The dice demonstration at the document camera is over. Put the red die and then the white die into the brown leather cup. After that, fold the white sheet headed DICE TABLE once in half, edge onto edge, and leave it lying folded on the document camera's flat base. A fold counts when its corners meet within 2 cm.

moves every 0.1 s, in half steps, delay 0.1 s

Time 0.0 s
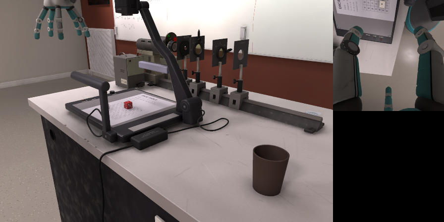C521 R409522506500600500400500506158t500410647i585472647m553573647r447573647l415472647e376417419

R500498497
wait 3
R514506491t500502500i498501500m499498500r501498500l502501500
R527512483500502500500t500505500i495502500m497496500r503496500l505502500
R536518477t500508500i492503500m495493500r505493500l508503500
R540520475500502500500t500510500i491503500m494492500r506492500l509503500
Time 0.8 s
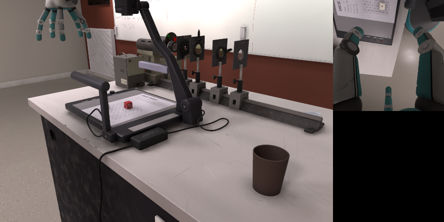C521 R411523504500600499400500506158t500413647i583473647m551571647r449571647l417473647e377417418

R542522473500504500500t500510500i490503500m494492500r506492500l510503500
R540520475t500507500i490503500m494492500r506492500l510503500
R540520475500504500500t500506500i490503500m494491500r506491500l510503500
R540520475t500505500i490503500m494491500r506491500l510503500
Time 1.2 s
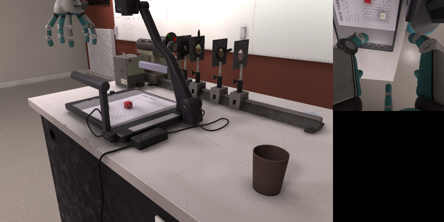C521 R420528499500600500400500508134t500425647i571477647m544561647r456561647l429477647e381418418

R542522473501502498500t500506500i490503500m494491500r506491500l510503500
R542522473501504498500t500507500i490503500m493491500r507491500l510503500
R539520474t500508500i490503500m493491500r507491500l510503500
R540520475500502500500t500508500i489504500m493491500r507491500l511504500
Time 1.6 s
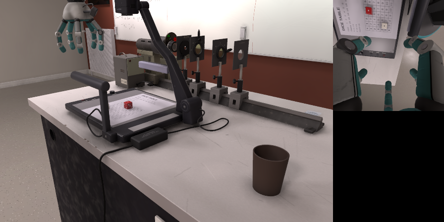C521 R429533494500600500401500511112t500432647i559481647m537550647r463550647l441481647e385419418

R539522476500502500500t500509500i489504500m493491500r507491500l511504500
R541524478500504500500t500509500i489504500m493491500r507491500l511504500
R540524479501504498500t500508500i489504500m493491500r507491500l511504500
R540526479t500509500i489504500m493490500r507490500l511504500
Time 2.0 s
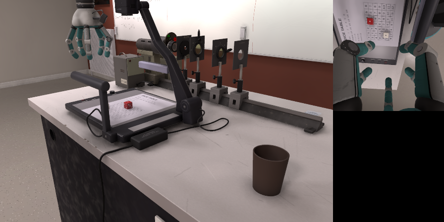C521 R438538489499600500401499513087t500443647i546485647m528539647r472539647l454485647e389421418

R538526481500504500500t500510500i494502500m497495500r503495500l506502500
R539528484t500511500i494502500m497495500r503495500l506502500
R539530484t500511500
R538530485500502497500t500506500
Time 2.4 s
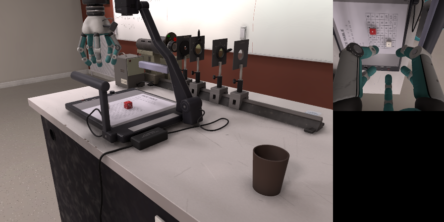C521 R445543486499600500401499515067t500453647i537488647m523531647r477531647l463488647e395424420

R537530487500504497500t500506500
R535532489500504500500t500504498i495501498m497496498r503496498l505501498
R536534491t500503500i499500500m499500500r501500500l501500500
R535536493501502498500t500501500
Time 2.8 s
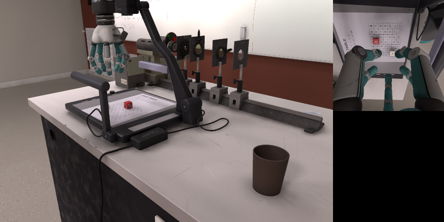C521 R454551483500600500401500517057t500463647i534489647m521529647r479529647l466489647e400428422

R535536493501502498500
R535534493500504500500
R534536495i501500500m501500500r499500500l499500500
R534536495501502498500
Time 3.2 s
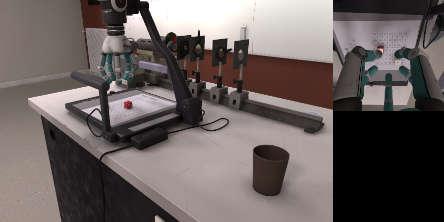C521 R463560482499600500402499519055t500464647i533489647m520529647r480529647l467489647e407434424

R534536495501502498500
R531534495
R528530495501502498500
R522524496501504498500
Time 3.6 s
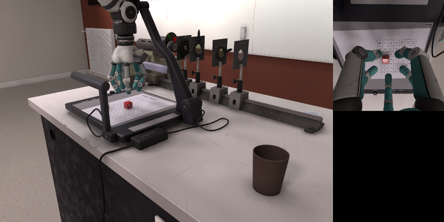C521 R470568481499600500402499521055t500464647i534489647m521528647r479528647l466489647e413441426

R512514497
hold
hold
hold
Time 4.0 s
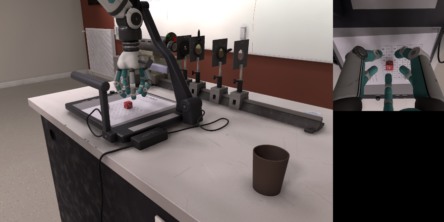C521 R474572481500600500403500522055t500464647i534489647m521528647r479528647l466489647e415445427

hold
hold
R495496496
R495494496
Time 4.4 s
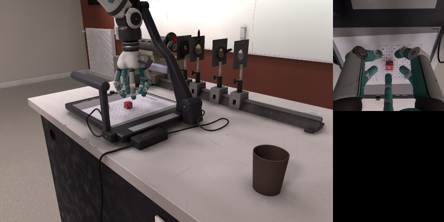C521 R474572481500600500403500522055t500464647i534489647m521528647r479528647l466489647e415445427

hold
hold
hold
hold
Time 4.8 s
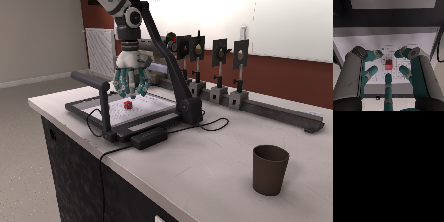C521 R473571481500600500403500522055t500464647i534489647m521528647r479528647l466489647e415444427

hold
hold
hold
hold
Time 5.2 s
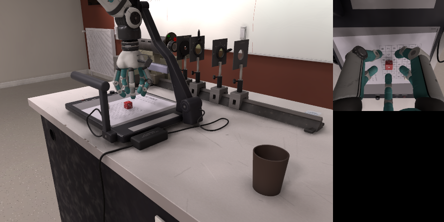C521 R473571481500600500403500522055t500464647i534489647m521528647r479528647l466489647e415444427

hold
hold
hold
hold
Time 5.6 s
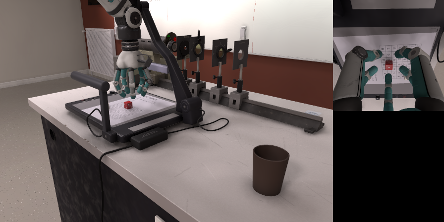C521 R473571481500600500403500522055t500464647i534489647m521528647r479528647l466489647e415444427

hold
R490508507500502500500t500501499i498500499m499499499r501499499l502500499
R478520516500504500500t500504499i493502498m496495498r504495498l507502498
R470530525500504500500t500501500i498500500m499499500r501499500l502500500
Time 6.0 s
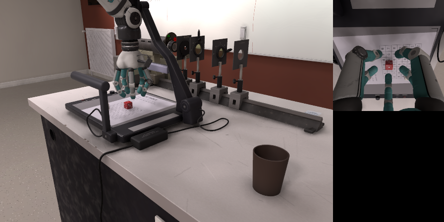C521 R473572481500600500403500523055t500465646i533489647m521528647r479528647l467489647e415445427

R467532528500506500500t500501499i497501499m498498499r502498499l503501499
R475534521t500506498i492503497m495493497r505493497l508503497
R486532512t500502501i500500501m499499501r501499501l500500501
R493528503t500502501i499500501m499499501r501499501l501500501
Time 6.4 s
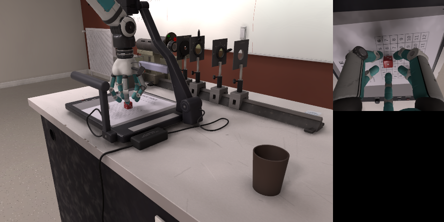C521 R467579487500600500404500526046t500468645i528491645m518524645r482524645l472491645e414449432

R496524499t500497502i503499502m502503502r498503502l497499502
R497514500t500503499i494502498m497495498r503495498l506502498
Rt500501500i499500500m500500501r500500501l501500500
Rt500502499i498501499m499498499r501498499l502501499
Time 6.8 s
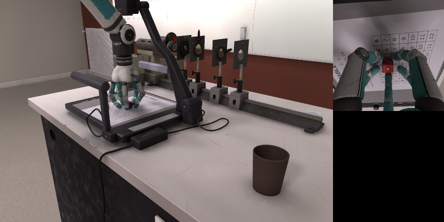C521 R466585488500600500404500526044t500469646i527491646m517524646r483524646l473491646e415452434

R498496496t500505499i494502498m496495498r504495498l506502498
R498496496500502500500t500502501i499500501m499499501r501499501l501500501
Rt500503501i498501501m499498501r501498501l501500501
R498498499t500503501i499500502m499499502r501499502l501500502
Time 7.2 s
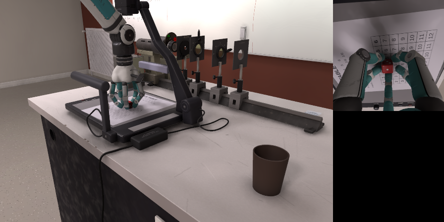C521 R466585488500600500404500527034t500474646i523493645m514520645r486520645l477493645e415452434

Rt500505500i497501501m498497500r502497500l503501501
Rt500505500i496501500m497496500r503496500l504501500
Rt500505500i495502500m497496500r503496500l505502500
Rt500505500i495502500m497496500r503496500l505502500
